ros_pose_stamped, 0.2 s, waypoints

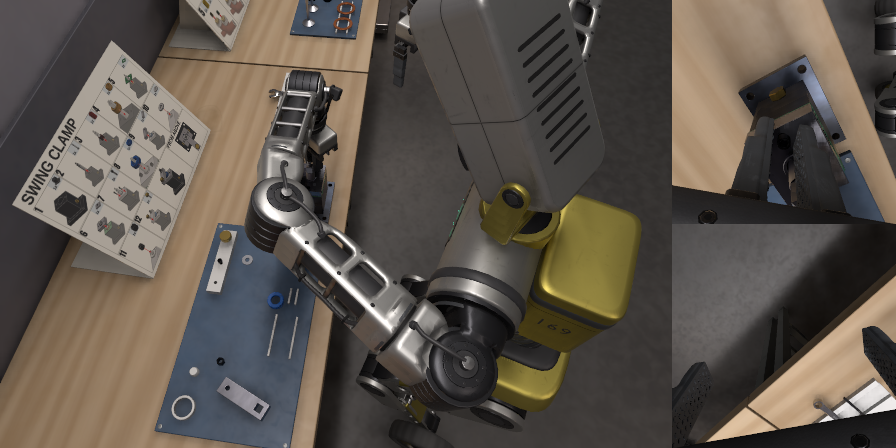R 309 -360 234, 0 0 -100, 25 97 0, 110. L 436 -126 111, 0 0 -100, -92 39 0, 17. Base. Camera 108 393 898, 24 -44 -87, -90 -44 -2
right_pose: {position: {x: 0.3086, y: -0.3604, z: 0.2341}, orientation: {x: -0.127, y: -0.992, z: -0.001, w: 0.001}}
right_gripper: {position: 0.1100}
left_pose: {position: {x: 0.4359, y: -0.1264, z: 0.1107}, orientation: {x: 0.552, y: -0.834, z: 0.001, w: 0.002}}
left_gripper: {position: 0.0166}
base: {forward: 0.0000, left: 0.0000, turn_left: 0.000}

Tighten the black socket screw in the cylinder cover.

right_pose: {position: {x: 0.3079, y: -0.3613, z: 0.2337}, orientation: {x: -0.127, y: -0.992, z: -0.001, w: 0.001}}
left_pose: {position: {x: 0.4387, y: -0.1269, z: 0.1107}, orientation: {x: 0.735, y: -0.679, z: 0.001, w: 0.002}}
left_gripper: {position: 0.0167}
base: {forward: -0.0004, left: -0.0001, turn_left: 0.000}
